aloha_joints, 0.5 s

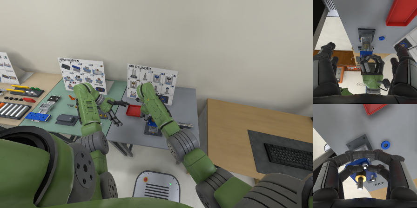R joints -38 14 54 31 138 122 -158, 490 122 149, 0 0 -100, 90 -44 0, 0, tips 18 -6 129, 18 4 129, -18 12 130, -18 -12 130. L joints 34 -12 77 34 142 165 -96, 449 281 201, 0 -65 -76, 100 0 0, 126, tips 18 74 147, 18 -74 147, -18 -74 147, -18 74 147. Torso joints 818. Base. Camera 106 13 835, 58 8 -81, 14 -99 0
[0.586, -0.203, 1.346, 0.588, 2.481, 2.882, -1.684, 1.00, 0.018, 0.074, 0.147, 0.018, -0.074, 0.147, -0.018, -0.074, 0.147, -0.018, 0.074, 0.147, -0.663, 0.241, 0.947, 0.534, 2.405, 2.130, -2.761, 0.00, 0.018, -0.006, 0.129, 0.018, 0.004, 0.129, -0.018, 0.012, 0.130, -0.018, -0.012, 0.130, 0.818, 0.000, 0.000, 0.000]

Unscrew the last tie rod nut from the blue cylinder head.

[0.585, -0.203, 1.346, 0.588, 2.481, 2.882, -1.684, 1.00, 0.018, 0.074, 0.147, 0.018, -0.074, 0.147, -0.018, -0.074, 0.147, -0.018, 0.074, 0.147, -0.663, 0.238, 0.947, 0.537, 2.406, 2.129, -2.758, 0.12, 0.018, -0.015, 0.131, 0.018, 0.016, 0.131, -0.018, 0.016, 0.130, -0.018, -0.016, 0.130, 0.818, 0.000, 0.000, 0.000]
